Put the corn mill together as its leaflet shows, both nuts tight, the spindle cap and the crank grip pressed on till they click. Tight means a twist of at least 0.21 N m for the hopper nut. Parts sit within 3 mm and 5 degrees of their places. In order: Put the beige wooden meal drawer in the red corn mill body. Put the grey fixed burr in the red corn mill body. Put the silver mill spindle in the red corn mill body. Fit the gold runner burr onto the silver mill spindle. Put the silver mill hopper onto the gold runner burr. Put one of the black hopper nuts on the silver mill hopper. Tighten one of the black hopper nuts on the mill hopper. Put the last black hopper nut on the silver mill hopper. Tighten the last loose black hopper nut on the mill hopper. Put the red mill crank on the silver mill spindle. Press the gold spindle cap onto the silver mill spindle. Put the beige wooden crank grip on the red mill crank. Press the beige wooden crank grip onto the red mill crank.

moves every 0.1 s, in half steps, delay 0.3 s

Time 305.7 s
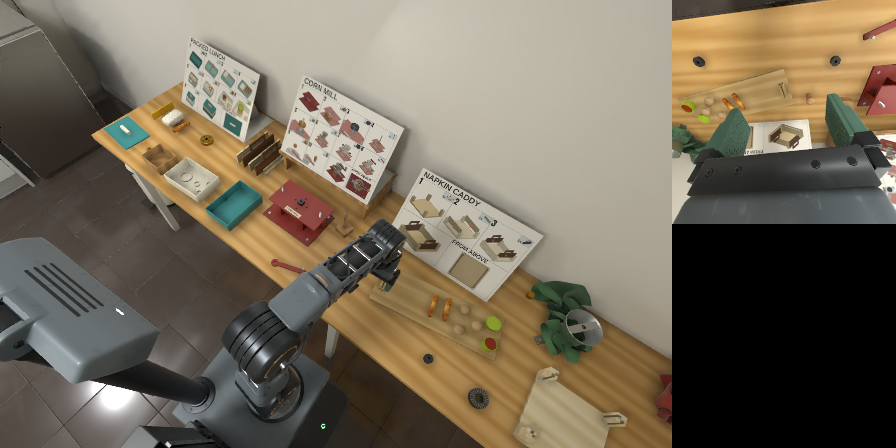C558 R536712339500600500416500554094e478642280

hold
B498500503
B494500511
B488500522
B482499533
B476499542
R498500499 B471499550
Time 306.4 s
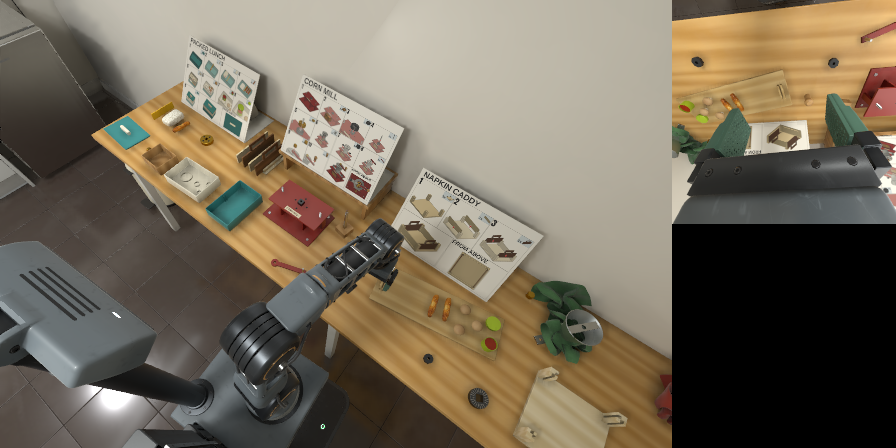C558 R533712339500600500414500552094e477642280

B467498558
R498498499 B463498566
B460497569
R500500500 B457497574
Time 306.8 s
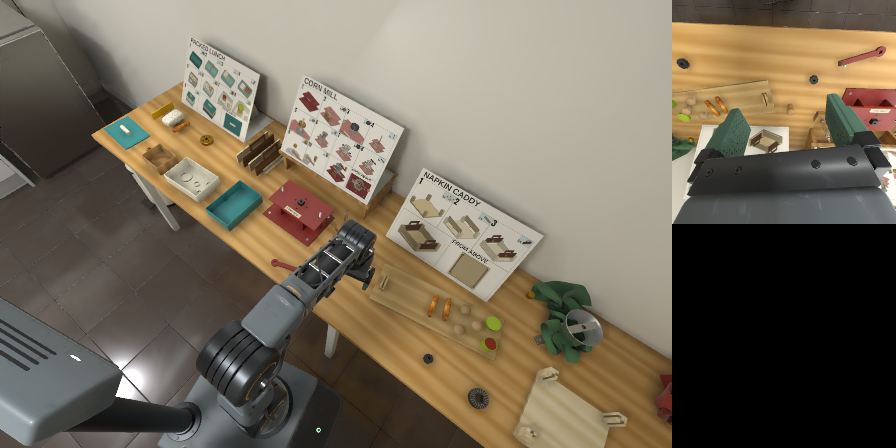C558 R516712338500600500408500540094e470642272

B456497577
B455497577
B455497579
B456497577
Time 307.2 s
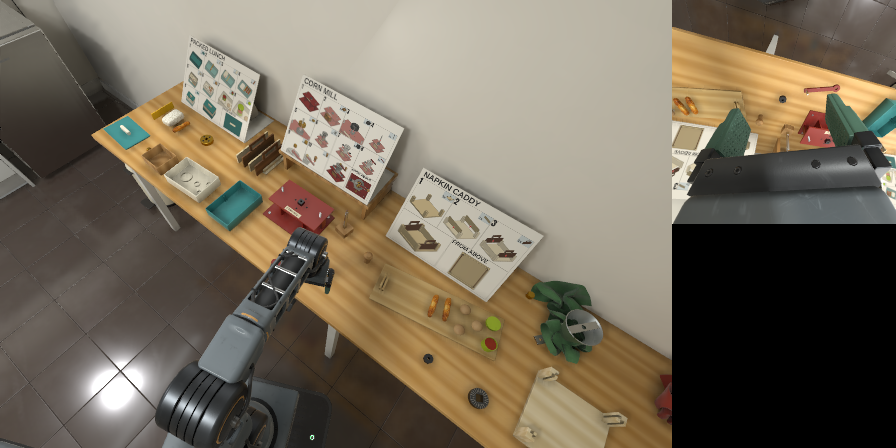C558 R493712333500600500402500521094e460642258

B458497573
B461497568
B464498561
B468498554
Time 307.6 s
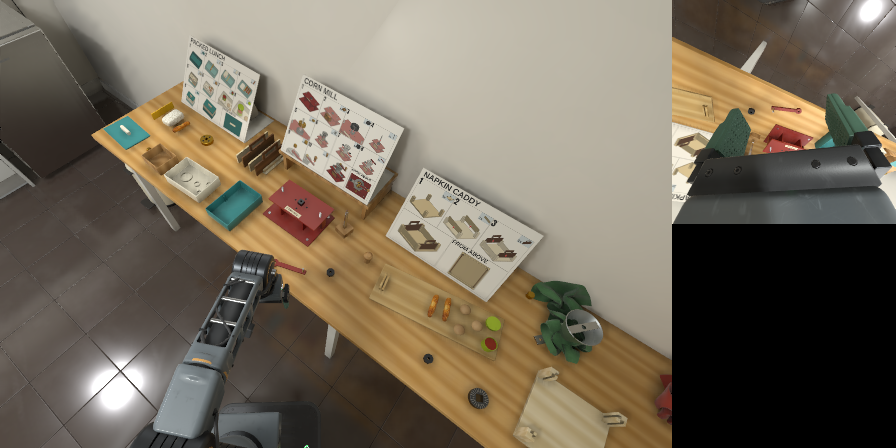C558 R464712318500600500400500495094e452642239

R502500501 B472498547
B478499538
B484499527
B490499517
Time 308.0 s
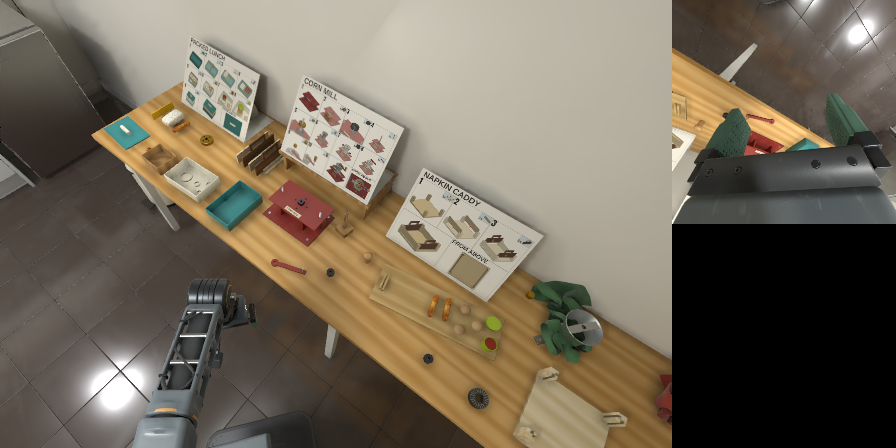C558 R447712303500600500403500476094e450642223

R501500503 B496499508
R502500501 B502499503
B508499503
B514499505
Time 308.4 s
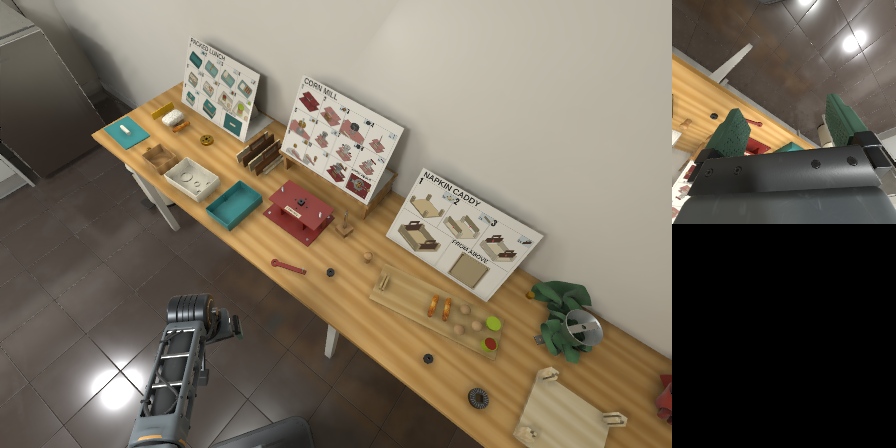C558 R441712297500600500405500469094e449642215

B521500508
B527500511
B532500513
B538500514
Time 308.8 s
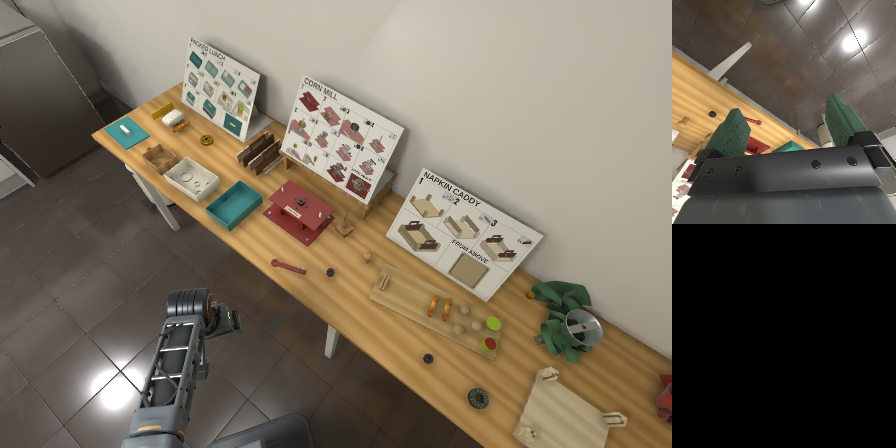C558 R439712301500600500405500469094e448642218

B544500516
B548501516
B552501518
B557501518
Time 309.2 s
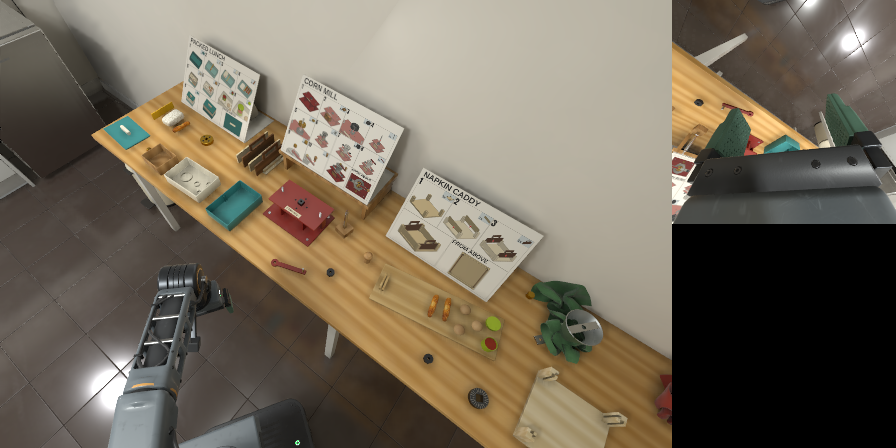C558 R431712315500600500406500466094e443642231

B561501518
B564502519
B567502520
B569502519
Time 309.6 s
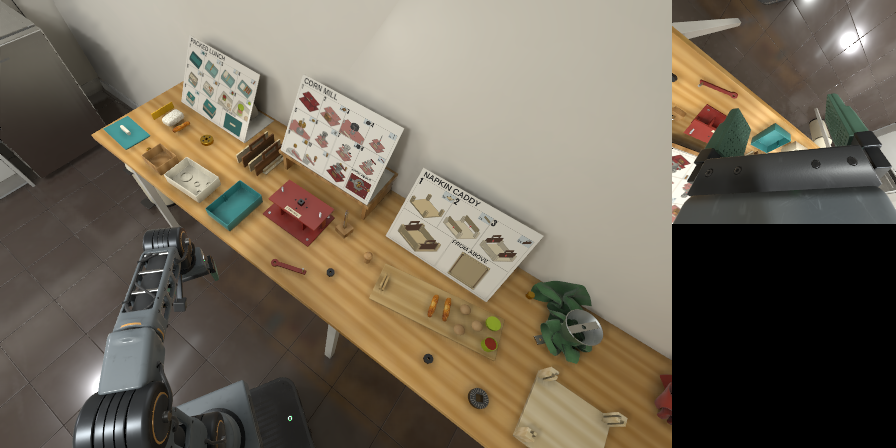C558 R418712336500600500408500462094e434642252

B571502519
B572502519
R500500500 B572502518
B571502518
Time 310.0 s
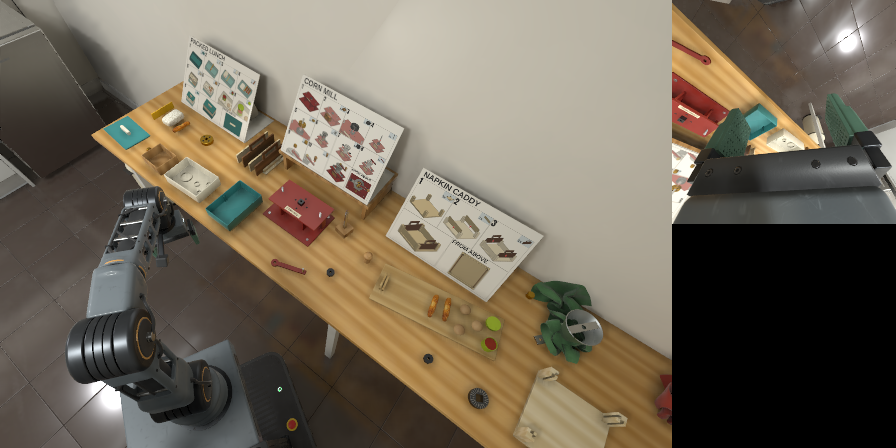C558 R400712362500600500410500456094e421642278

B571502518
B571501517
B570501516
B566501517
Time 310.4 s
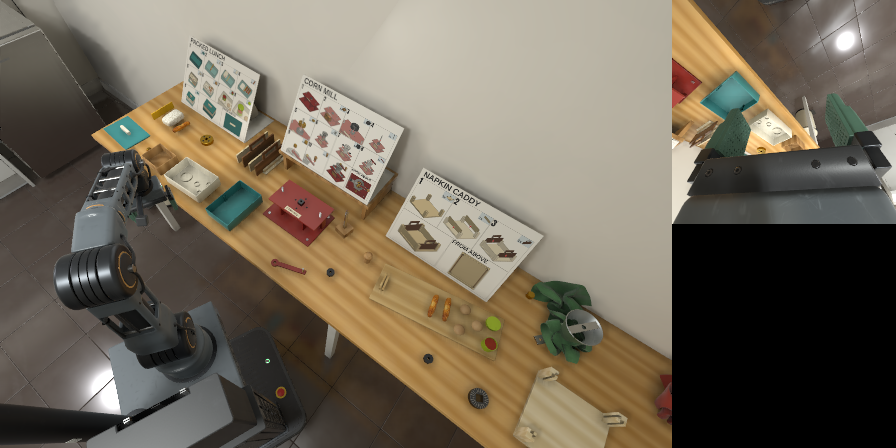C558 R379712388500600500413500451094e406642306

B564501517
B561501516
B558501516
B555501514
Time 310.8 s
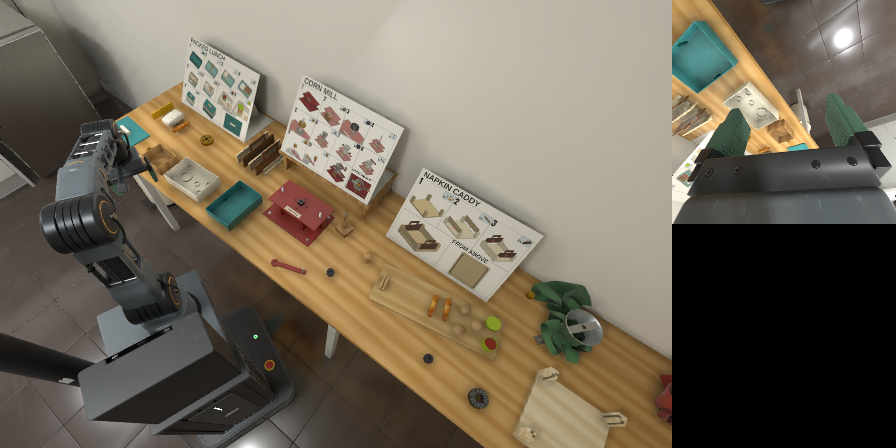C558 R358712412500600500416500446094e389642332

B549501512
B544501511
B539501510
B534501508
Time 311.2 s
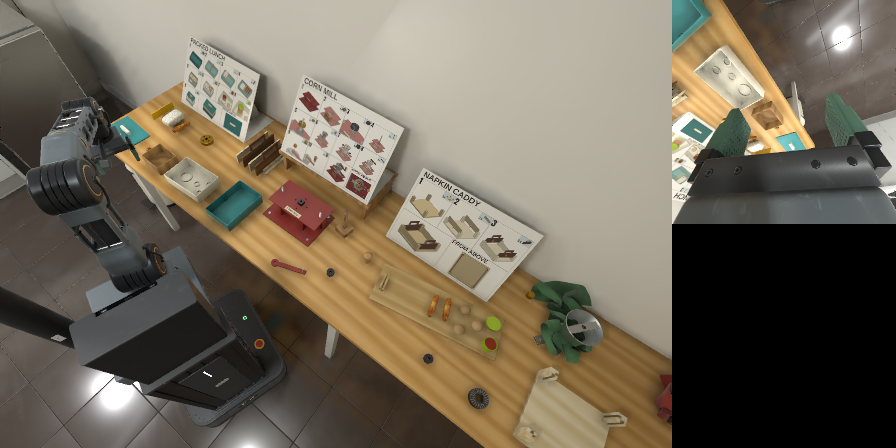C558 R342712429500600500418500443094e374642353

B529501506
B522500504
B516500502
B510500503
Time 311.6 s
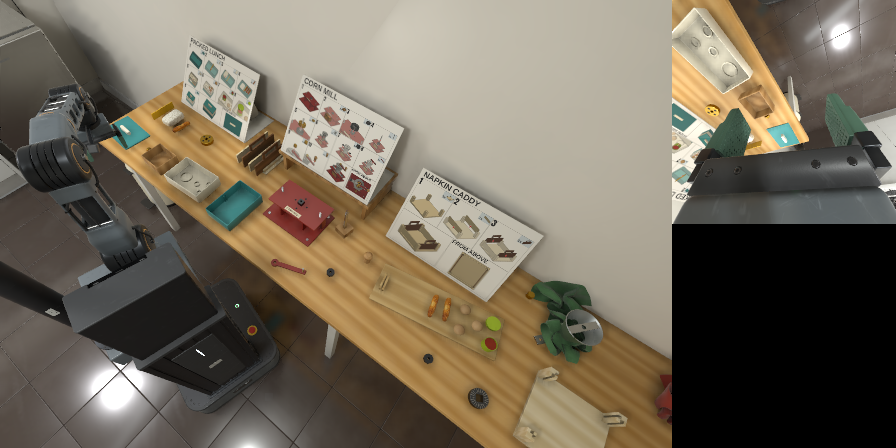C558 R327712443500600500420500440094e363642367

hold
hold
hold
hold
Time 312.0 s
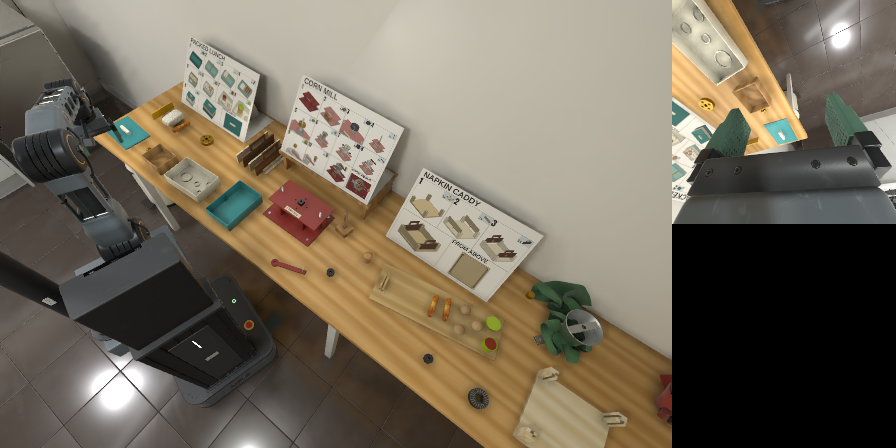C558 R322712448500600500420500439094e358642373

hold
hold
hold
hold
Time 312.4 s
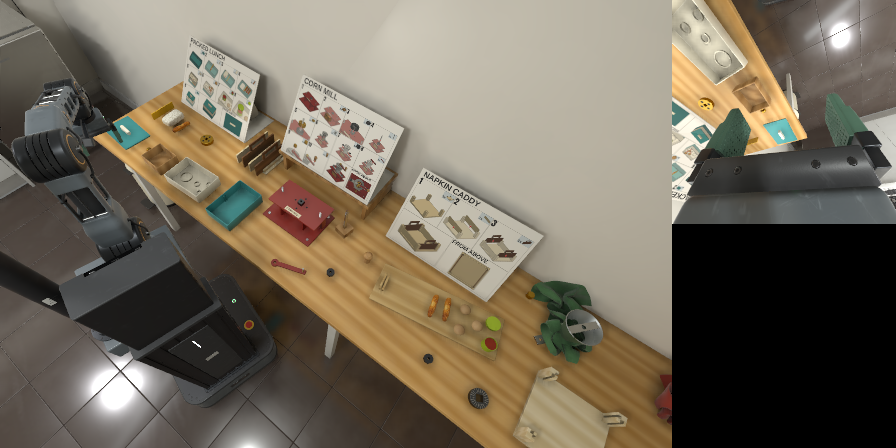C558 R322712448500600500421500439094e358642373

hold
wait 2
R498502512500512500460
R495504526499526497460
R491508541497542497460
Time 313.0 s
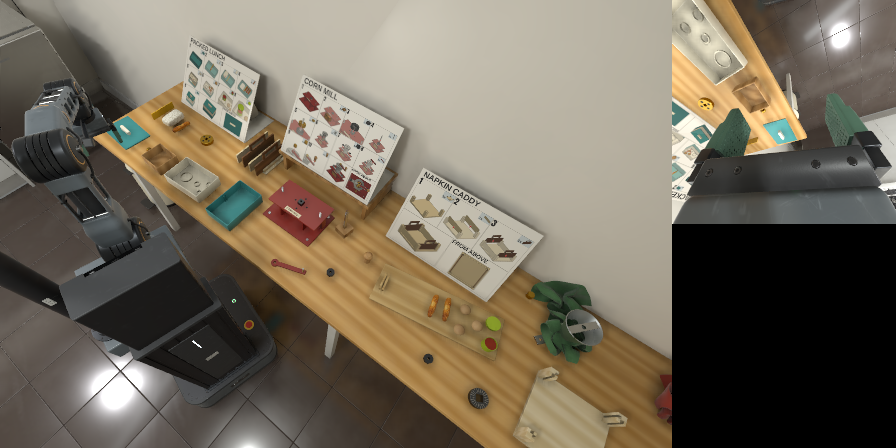C558 R322712448500600500421500439094e358642373

R487512551498554495500
R486516554500560496460
R486520554500560494468
R488522553500560494500
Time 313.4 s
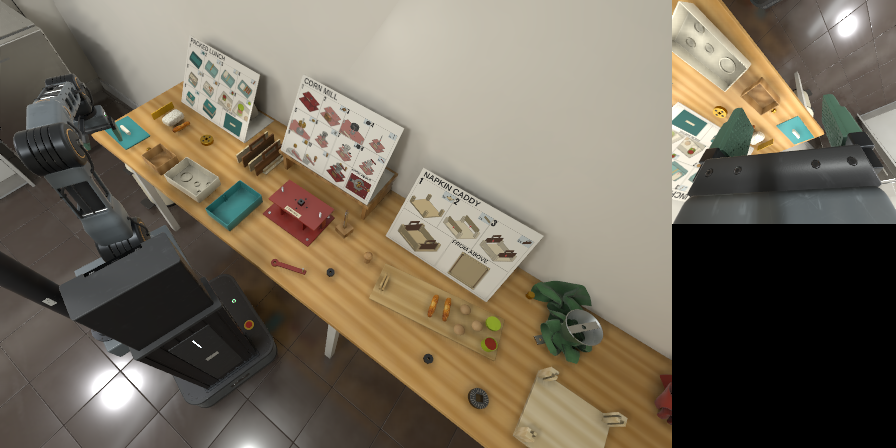C558 R321713454502600498408501460081e355643379

R488524553500560494500
R489526551500560494500
R491528552502560494500
R492530550503560493500
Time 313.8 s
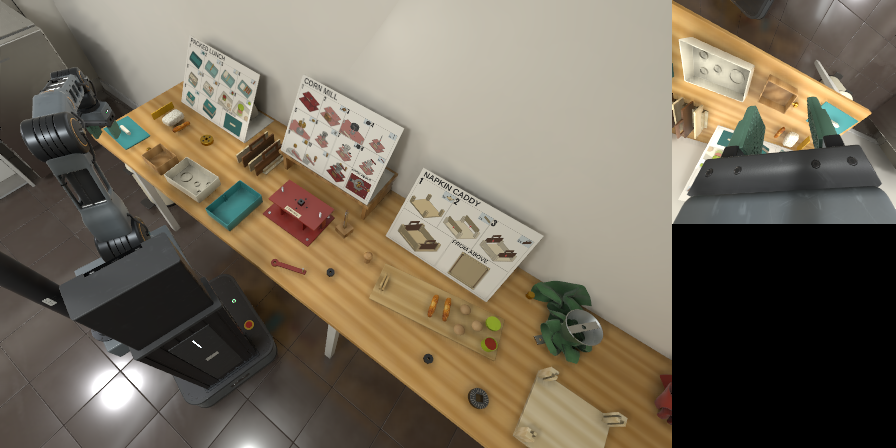C558 R318718466505600496400506505051e350647392

R494532549503560493500
R495538547503560493500
R496540545504560491500
R494540543504558491500
